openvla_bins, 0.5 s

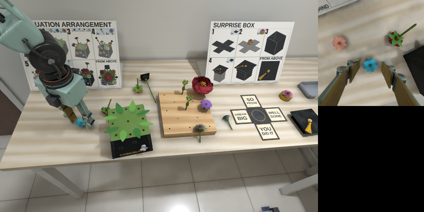R -321 60 738, -6 60 80, 93 32 -17, 70. Base. Camera 671, 6 -60 -80

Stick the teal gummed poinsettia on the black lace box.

128 128 128 128 128 128 48 128 128 128
